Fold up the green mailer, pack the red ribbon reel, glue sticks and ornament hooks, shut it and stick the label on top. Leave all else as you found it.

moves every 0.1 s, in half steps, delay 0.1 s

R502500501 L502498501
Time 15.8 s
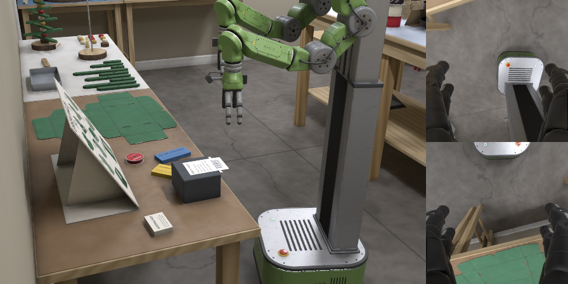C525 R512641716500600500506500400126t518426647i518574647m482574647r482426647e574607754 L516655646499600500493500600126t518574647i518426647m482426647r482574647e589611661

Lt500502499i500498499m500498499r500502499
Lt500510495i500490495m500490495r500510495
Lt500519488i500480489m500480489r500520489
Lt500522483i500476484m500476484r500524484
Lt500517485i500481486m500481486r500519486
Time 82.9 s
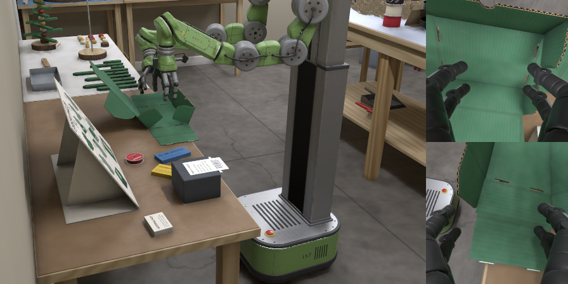C525 R440672754523572435415482451113t519435647i518564647m482564647r482436647e503624795 L452656695495600501541503409087t518552647i518449647m482449647r482551647e528621699

L492598494t500507500
L502574499
L504548501
L504540501
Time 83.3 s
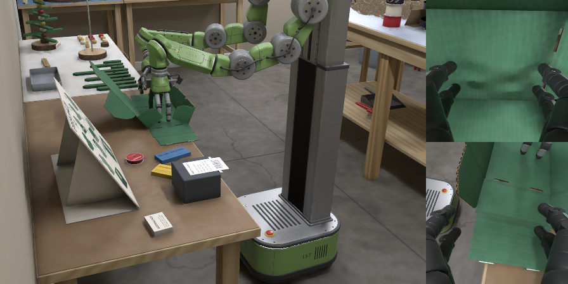C525 R440672754523572435415483451113t519435647i518564647m482564647r482436647e503624795 L448675694497600501533502405112t518564647i518437647m482436647r482563647e527629699

L506540498
L507540496t499497501
L507540496r500499500
R496502495
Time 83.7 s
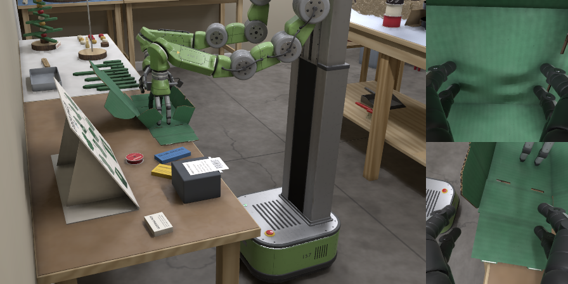C525 R441672755523572435415482451113t519435647i518564647m482564647r482436647e503624795 L448677694495600499533501406114t519566646i518436646m482436647r482565647e526629699

Lt499496502
hold
Lt499495502i500501501
R496500495 Lr500499500
R494502493 Lt498494502i500501502
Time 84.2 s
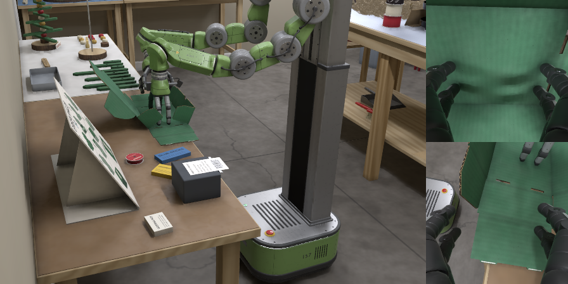C525 R441672754523572435415482451113t519435647i518564647m482564647r482436647e503624795 L448677694496600499533500406115t519566646i518436646m482436647r482564647e526629699

R492504494
R494502495 Lt498494503
hold
Lt498493502
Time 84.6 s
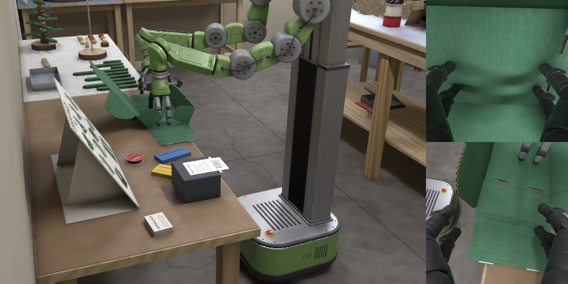C525 R440672754523572435415482451113t519435647i518564647m482564647r482436647e502624794 L448677694496600500533501406114t519566646i518435647m482436647r482564646e526629699

Lt498493502r500501500
R505502482499498498500 Li500502501
R518500461 Lt498493502
R521500450 Lt498492502
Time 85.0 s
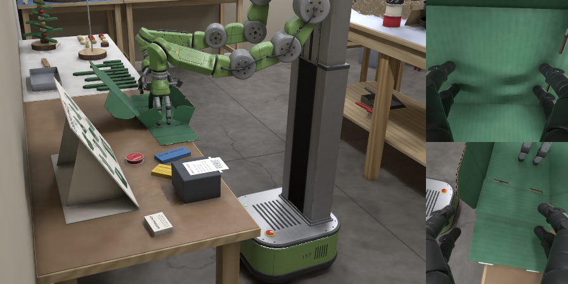C525 R440672753523572435415482450113t519435647i518564647m482564647r482436647e502624794 L448677694497600499533501406114t519565646i518435647m482436647r482564646e526629699

R514502450
R494502460
R469498472504502499500 Lt498492502i500503501
R456494479508506498500 Lt498492502
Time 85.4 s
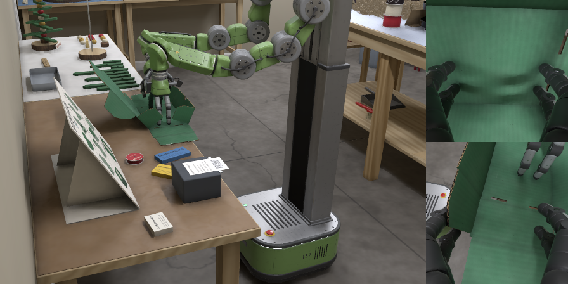C525 R443672743524572435415483450113t519435647i518564647m482564647r482436647e504625790 L448677694497600499533500406114t518565646i518435647m482436647r482564646e526629699

R461496480513510494500
R469496478519516494500t500501500 Lt498491502i500504501
R478496475524518495500
R487498470529518498500t500503501
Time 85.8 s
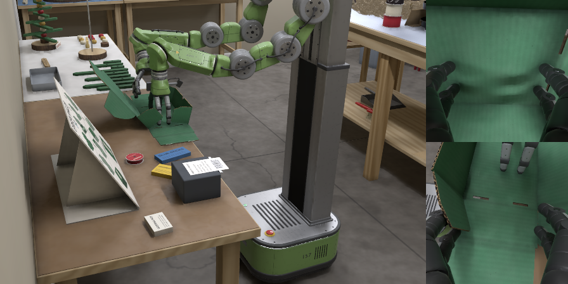C525 R435671739522577440411491455115t518434646i518564647m482564647r482436647e497621787 L448677694497600499533500406114t518565646i518435646m482436647r482564646e526629699

R497500468535520500500 Lt498490503i500504502
R504500463535516504500
R510502457530508510500t500502500 Li500505502
R515504458526502509500 Lt498489502
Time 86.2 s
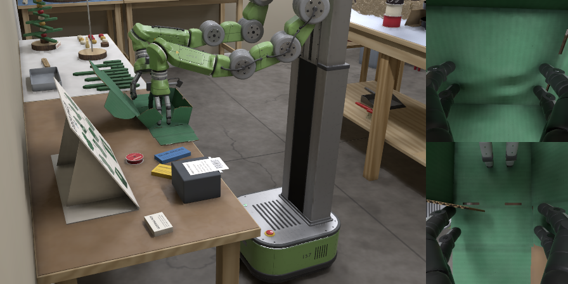C525 R434671734516589458406500466113t518436647i518564647m482564647r482436647e498619780 L448677694497600499533500406114t518565647i518435646m482436647r482564646e526629699

R518508463521500506500 Li500505502
R518512470517500508500t501500500
R519512473514500506500 Li500506502
R516510477511500503500t501499500
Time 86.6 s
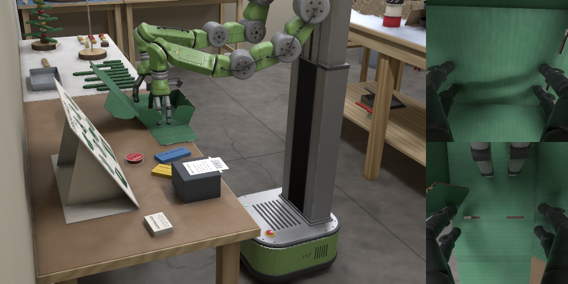C525 R438672727510596473406500466111t518438647i518564647m482564647r482436647e502619774 L448677694497600499533500406114t518565646i518434646m482436647r482564646e526629699

R513510481507500502500 Li500507502
R503504497500500500500t500498500
R486494517491500496500 Lt498489502
R474492539478500490500 Lt498489503i500508502
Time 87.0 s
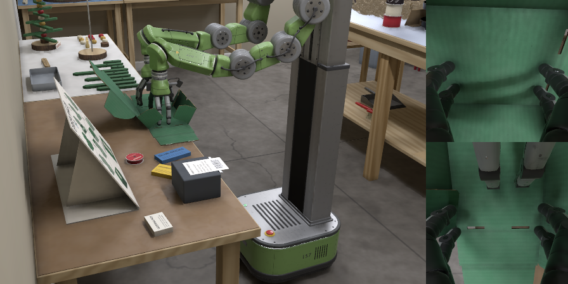C525 R441673724508597477406500466111t519437647i518564647m482564647r482436647e504619772 L448677694497600499533500406114t518565646i518434646m482436647r482564646e526629699

R469494557464500485500e477506550
R473498571459508481500t500499500e476508561
R479502577459516473500r500499500e477502563 Lt498488503i500509503
R473502572466522468500t500498500i500502500m500502500r500498500e462490555
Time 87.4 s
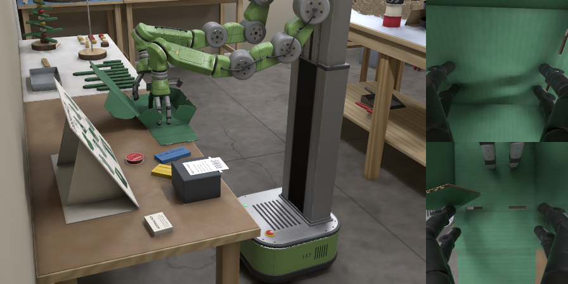C525 R436671735516588455405501468113t519436647i518564647m482564647r482436647e500620782 L448677694497600499533500406114t518565647i518435646m482436647r482564646e526629699

R460498562477526465500t500499500i500501500m500501500r500499500e440478543
R450492527491530461500t500497500i500503500m500503500r500497500e431480522 Le518524499
R448492486501534460500r500498500 Lt499487502i500509502
R454496457507530469500
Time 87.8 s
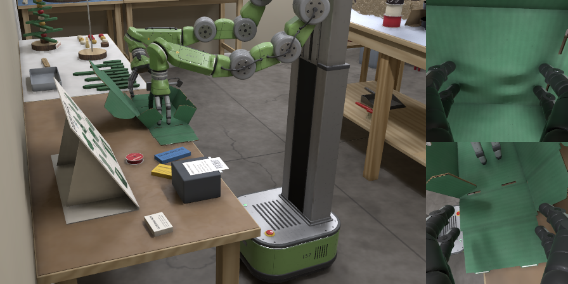C525 R429670748526572435404522485117t519433647i518566647m482566646r482434647e488617791 L448677694496600499534500406114t518565647i518435647m482436647r482564646e526629699

R463498446508520479500
R479502450507510490500
R496502457505502496500 Lt498486503i500510502
R507502467502496499500
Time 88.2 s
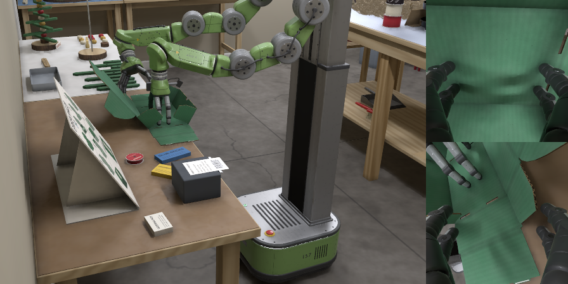C525 R421669739529569434408540501120t519432647i518568647m482568646r482432647e478609787 L448677694497600499533500406114t519565646i518435646m482436647r482564646e526629699

R511502472501490502500
R518504491497482505500 Li500511503
R529506514495476510500
R537508527495470518500 Lt498485503
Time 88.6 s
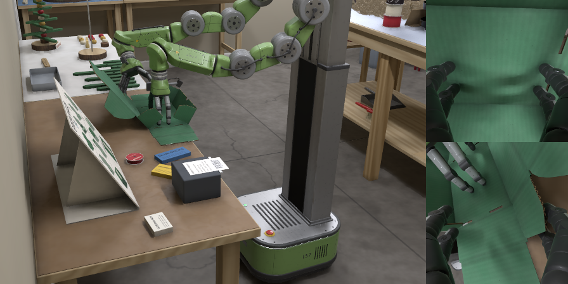C525 R424669734533569436408539494120t519432647i518568647m482568646r482432647e477609784 L448677694497600499533500406114t519565646i518435646m482436647r482564646e526629699

R539510526495468526500t500501500m500499500
R534510517499472532500i500498500r500501500 Li500512503
R530510504505478532500t500501500
R524506489510484528500t500502501i500495502m500496501r500503501
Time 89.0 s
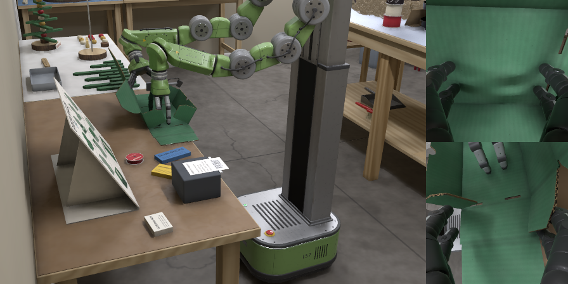C525 R432670740532574441406520473122t519432647i518570646m482567647r482432647e488615786 L448677694497600499533500406114t518565646i518435646m482436647r482564646e526629699

R518502482516488525500t500507502i500487504m500489503r500510503 Lt498484503
R509500483513492517500t500513502i500479504m500481503r500518503
R503502489506496507500t500513502i500477504m500480503r500520503 Li500513503
Rt500509501i500482502m500486501r500514501
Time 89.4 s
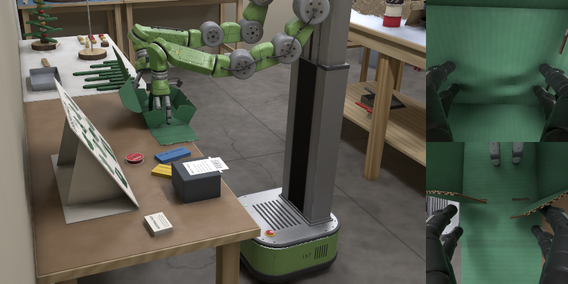C525 R436671738522584451406504466106t519440649i518562648m482557649r482442649e498620784 L448677694497600499533500406114t518565646i518435646m482436647r482564646e526629699

Rt500489498i500513497m500516497r500485497 Lt498484503
Rt500487497i500521495
Ri500523494 Lt498483503i500514503
Ri500514495
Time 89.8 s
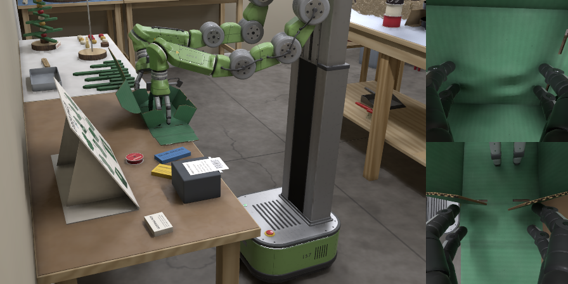C525 R436671738522585452406504465108t519437648i518561648m482559648r482440649e498621784 L448677694497600499533500406114t518565646i518435646m482436647r482564646e526629699

R497504497t500498500
Rt500499500i500503499
Ri500499501 Lt499483503i500515503
Ri500497502
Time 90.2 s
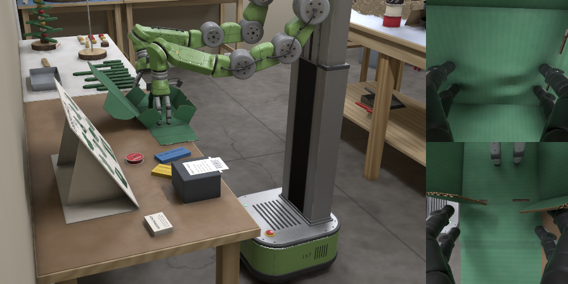C525 R436671738522585452406504465125t519433647i518575643m482566647r482434647e498621784 L448677694497600499534500406114t518565646i518435646m482436647r482564646e526629699

Ri500495502 Lt499482503
R500504494502500501500t500502500i500492502m500499500r500501500
R509502481511502509500t500505501i500487504m500493501r500507501 Li500516503
R516500468519502515500t500511502i500478505m500482503r500517503
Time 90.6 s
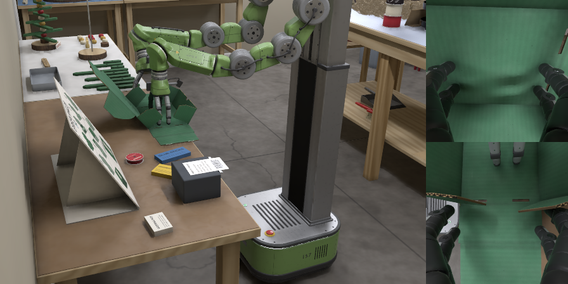C525 R436671737520586453406504466120t519435647i518570645m482565647r482435647e498621784 L448677694497600499533500406114t519565646i518435646m482436647r482564646e526629699

R516500464520500513500t500519502i500467504m500470502r500529502
R512502463521500508500t500517501
R508504462521500506500t500506500i500489500m500493500r500508500 Lt498481503
R506506463519498507500t500496500i500504500m500506500r500495500 Li500517503
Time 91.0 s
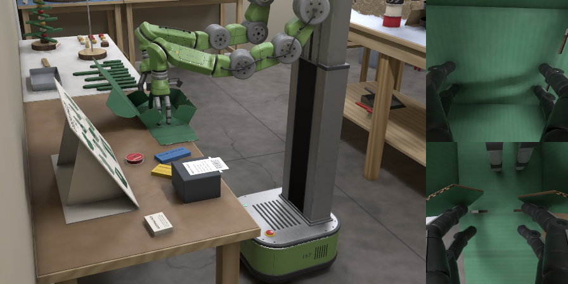C525 R439671731512594467406500467070t519454649i518540650m482537649r482462649e503622779 L448677694497600499533500406114t519565646i518435646m482436647r482564646e526629699

R504510465514498506500t500491500i500512500m500514500r500487500
R502510470512500505500t500498499i500508498m500508498r500492498
R501512475511500503500t500496498i500512497m500511497r500489497
R500514479509500504500t500494498i500512497m500510498r500490498
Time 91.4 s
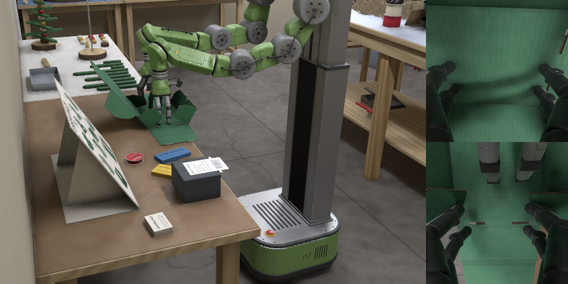C525 R441673725508597477406500467083t518448648i518548649m482548648r482452649e504621773 L448677694497600499533500406114t518565646i518435646m482436647r482564646e526629699

R499510484t500485498i500518498m500514499r500486499 Lt499480503i500518503
R501510489t500480497i500523497m500515499r500485499
Rt500483497i500521496
Rt500497499i500506498m500498500r500502500
